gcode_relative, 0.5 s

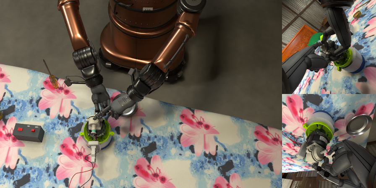R 754 19 175, 91 39 -10, -24 31 -92, 3, tips 15 28 91, 15 51 92, 6 37 62, -8 34 55. L 731 61 159, 22 -17 -96, -71 64 -28, 5, tips 19 -60 89, 23 -120 81, 4 -34 54, -8 -32 49. Camera 1172 264 1273, -44 -11 -89, -25 97 1

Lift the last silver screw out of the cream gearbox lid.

T1 G91 G1 X5.2 Y2.4 Z-1.0
T2 G91 G1 X0.0 Y-0.1 Z0.0 A0.0 B0.0 C0.0 S2.9
T2 M100 (index) -1.6 0.8 1.6
